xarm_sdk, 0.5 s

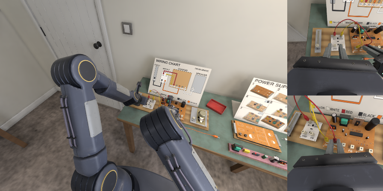R 579 73 66, 67 22 -71, 31 -95 0, 11. L 567 229 126, 70 -8 -71, -11 -99 0, 24. Base. Camera 47 31 736, 65 25 -72, 36 -93 0
right.set_servo_cartesian([579.4, 72.8, 65.9, 180.0, -44.9, 18.1])
right.set_gripper_position(85)
left.set_servo_cartesian([567.1, 228.5, 125.8, 180.0, -45.2, -6.2])
left.set_gripper_position(184)
base.move(0.0, 0.0, 0.0)

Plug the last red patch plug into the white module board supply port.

right.set_servo_cartesian([582.4, 71.4, 53.8, 179.9, -44.7, 18.0])
right.set_gripper_position(0)
left.set_servo_cartesian([567.1, 228.5, 126.0, 180.0, -45.1, -6.2])
base.move(0.1, 0.2, 0.0)
